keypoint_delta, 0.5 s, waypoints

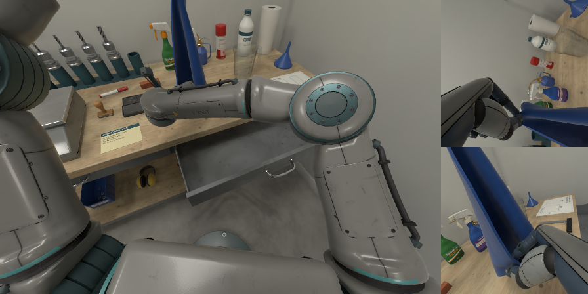R -151 326 497, -46 51 73, 84 -1 54, 0, tips 15 41 123, 22 53 120, 3 51 124, -12 48 120, -28 50 106. L -114 68 551, -50 80 32, -27 21 -94, 0, tips 17 -47 121, 16 -61 122, 7 -33 71, -8 -29 64, -17 -31 56. Camera 609, 0 81 59, 100 0 0

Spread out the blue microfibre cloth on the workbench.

R560455473509524487505516492t506539476i497482491m502486493r500500500l500500500 L466500489514505510511501509t503468479i507532485m500500500r499499499l501500501
